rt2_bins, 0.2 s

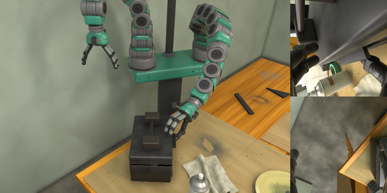R 444 -505 328, 0 0 -100, 43 90 0, 126, tips 0 -75 146, 12 74 147, -12 74 147. L 767 -274 134, 46 -73 -51, -24 45 -86, 63, tips 0 40 146, 12 -40 147, -12 -39 146. Camera 1493 -579 841, -80 21 -56, 26 97 0

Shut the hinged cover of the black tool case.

0 128 128 128 128 128 128 0 128 128 128 128 128 128 128 128 128 128 128 126 127 129 129 130 128 128 128 128 128 128 128 128 128
